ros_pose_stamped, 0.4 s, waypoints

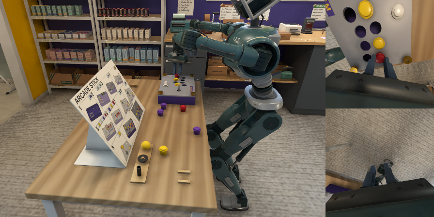R 310 -410 123, 0 0 -100, -79 -61 0, 25. L 413 -93 86, 0 0 -100, 90 -43 0, 24. Base. Camera 378 1232 572, 8 -87 -49, -100 -10 0
right_pose: {position: {x: 0.3100, y: -0.4095, z: 0.1225}, orientation: {x: -0.897, y: 0.443, z: 0.001, w: 0.001}}
right_gripper: {position: 0.0246}
left_pose: {position: {x: 0.4132, y: -0.0930, z: 0.0856}, orientation: {x: 0.845, y: 0.535, z: 0.001, w: 0.002}}
left_gripper: {position: 0.0235}
base: {forward: 0.0000, left: 0.0000, turn_left: 0.000}

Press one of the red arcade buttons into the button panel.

right_pose: {position: {x: 0.3097, y: -0.4099, z: 0.1224}, orientation: {x: -0.899, y: 0.438, z: -0.001, w: 0.000}}
left_pose: {position: {x: 0.4134, y: -0.0930, z: 0.0756}, orientation: {x: 0.845, y: 0.535, z: 0.000, w: 0.000}}
left_gripper: {position: 0.0002}
base: {forward: 0.0001, left: 0.0001, turn_left: 0.000}
